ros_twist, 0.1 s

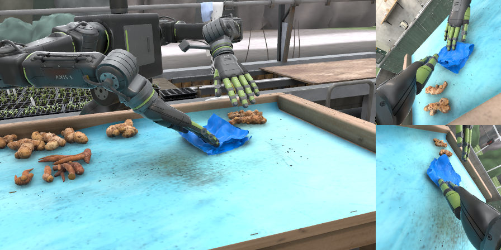R 480 -417 895, 9 -10 -99, 53 84 -3, 29, tips 56 104 74, 27 142 99, 5 154 102, -17 141 102, -40 123 85. L 507 -166 953, 9 -1 -100, -65 76 -7, 30, tips 55 -104 75, 27 -144 97, 5 -153 102, -18 -145 98, -40 -123 85. Camera 843 -971 1181, -48 82 -31, 87 49 -5

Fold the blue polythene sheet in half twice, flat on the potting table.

right_twist: {linear: {x: 0.000, y: 0.000, z: 0.000}, angular: {x: 0.00, y: 0.00, z: 0.00}}
right_gripper: {position: 0.029}
right_thumb: {thumb_x: 0.000, thumb_y: 0.000, thumb_z: 0.000}
right_index: {index_x: 0.000, index_y: 0.000, index_z: 0.000}
right_middle: {middle_x: 0.000, middle_y: 0.000, middle_z: 0.000}
right_ring: {ring_x: -0.005, ring_y: -0.004, ring_z: 0.010}
right_little: {little_x: 0.000, little_y: 0.000, little_z: 0.000}
left_twist: {linear: {x: -0.151, y: -0.054, z: 0.023}, angular: {x: 0.09, y: 0.24, z: 0.61}}
left_gripper: {position: 0.030}
left_thumb: {thumb_x: 0.000, thumb_y: 0.000, thumb_z: 0.000}
left_index: {index_x: 0.000, index_y: 0.000, index_z: 0.000}
left_middle: {middle_x: 0.000, middle_y: 0.000, middle_z: 0.000}
left_ring: {ring_x: 0.000, ring_y: 0.000, ring_z: 0.000}
left_little: {little_x: 0.000, little_y: 0.000, little_z: 0.000}
